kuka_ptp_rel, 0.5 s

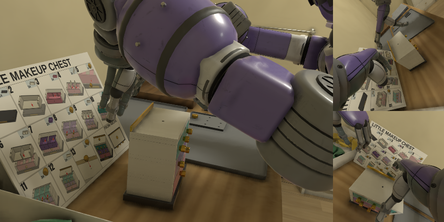R joints 126 8 -80 110 57 -96 97, 466 127 202, 2 15 -99, 100 6 3, 96, tips 15 -36 106, 21 129 107, 4 130 108, -13 130 104. L joints 117 70 -63 94 114 -81 -58, 516 297 229, 20 4 -98, -17 99 0, 24, tips 15 -27 124, 21 -66 126, 4 -66 126, -13 -66 121. Torso joints 334. Base. Camera 280 816 426, 25 -92 -32, -95 -29 9

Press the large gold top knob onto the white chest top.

R: PTP_REL {A1 1.24, A2 13.13, A3 1.31, A4 11.08, A5 2.03, A6 3.50, A7 -14.20}
L: PTP_REL {A1 -0.12, A2 0.04, A3 -0.05, A4 0.02, A5 0.00, A6 0.10, A7 -0.08}
